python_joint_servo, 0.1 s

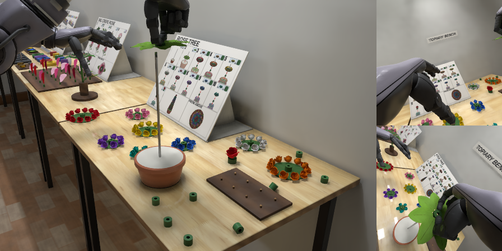R joints 15 -11 117 11 -101 -32, 492 -163 336, 0 0 -100, 80 60 0, 7, tips 15 30 109, 22 59 110, 5 45 64, -12 42 58, -28 39 52. L joints -17 -11 118 34 -35 -24, 465 132 257, 52 -42 -75, -83 -2 -56, 96, tips 15 12 123, 26 -105 124, 5 -106 125, -16 -106 122, -40 -102 103. Torso joints 587. Base. Camera 116 -821 468, 51 76 -39, 83 -56 0
right.servo_j([0.258, -0.191, 2.038, 0.186, -1.766, -0.555])
right.gripper.move(0.007)
right.move_thumb(0.015, 0.030, 0.109)
right.move_index(0.022, 0.059, 0.110)
right.move_middle(0.005, 0.045, 0.064)
right.move_ring(-0.012, 0.042, 0.058)
right.move_little(-0.028, 0.039, 0.052)
left.servo_j([-0.300, -0.195, 2.054, 0.591, -0.608, -0.421])
left.gripper.move(0.096)
left.move_thumb(0.015, 0.012, 0.123)
left.move_index(0.026, -0.105, 0.124)
left.move_middle(0.005, -0.106, 0.125)
left.move_ring(-0.016, -0.106, 0.122)
left.move_little(-0.040, -0.102, 0.103)
torso.move(0.587)
base.move(0.000, 0.000, 0.000)

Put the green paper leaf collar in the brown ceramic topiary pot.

right.servo_j([0.265, -0.168, 2.027, 0.284, -1.810, -0.647])
right.gripper.move(0.000)
right.move_thumb(0.016, 0.036, 0.106)
right.move_index(0.021, 0.054, 0.108)
right.move_ring(-0.011, 0.041, 0.059)
right.move_little(-0.027, 0.039, 0.053)
